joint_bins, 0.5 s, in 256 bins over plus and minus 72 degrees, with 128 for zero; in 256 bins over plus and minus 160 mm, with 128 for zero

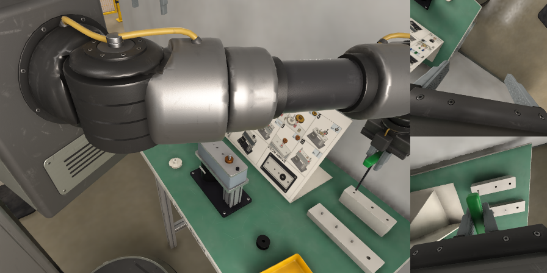R joints 87 51 -110 55 -71 11 -60, 558 -569 1007, 0 0 -100, -41 -91 0, 17. L joints 117 18 -110 81 -83 27 150, 583 188 1256, 0 0 -100, 0 100 0, 110. Torso joints 897. Base. Camera -92 -473 1554, 61 41 -68, 55 -83 0

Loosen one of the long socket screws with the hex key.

146 142 120 167 124 122 150 0 128 128 128 128 128 128 128 255 126 128 128 128
